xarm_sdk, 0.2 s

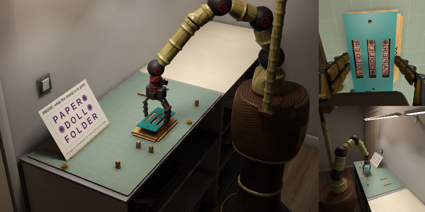R 471 393 983, -1 0 -100, 100 -2 -1, 107. Base. Camera -508 2116 2228, 42 -75 -51, -87 -49 0
arm.set_servo_cartesian([471.2, 393.2, 983.1, -179.7, 0.2, 89.0])
arm.set_gripper_position(690)
base.move(0.0, 0.0, 0.0)

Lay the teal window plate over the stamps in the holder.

arm.set_servo_cartesian([471.2, 393.7, 980.5, -179.6, 0.3, 89.5])
arm.set_gripper_position(628)
base.move(0.0, 0.1, 0.0)
